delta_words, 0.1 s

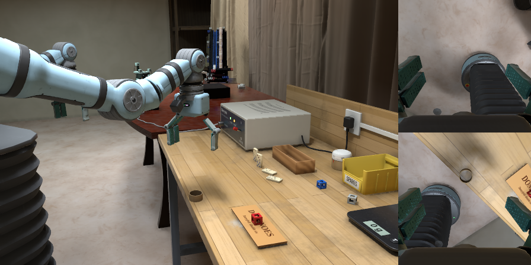R -24 294 908, 0 100 0, 85 0 -52, 120. L -450 271 1189, 0 100 0, 85 0 -52, 120. Camera 1211, -1 27 96, 100 3 0

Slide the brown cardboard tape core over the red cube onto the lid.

R down 4 L down 4
